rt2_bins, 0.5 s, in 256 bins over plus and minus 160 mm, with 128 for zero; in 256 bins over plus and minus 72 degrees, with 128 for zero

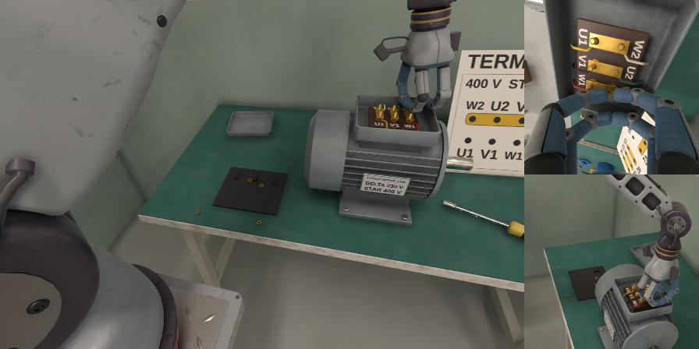R 789 -375 227, -13 -15 -98, 96 22 -16, 5, tips 18 -11 130, 18 10 131, -18 6 130, -18 -6 130. Base. Camera 225 -214 535, 70 23 -68, 25 -96 -7

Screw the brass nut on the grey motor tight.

0 123 128 128 128 128 93 255 128 128 128 128 128 128 128 128 128 128 128 128 128 128 128
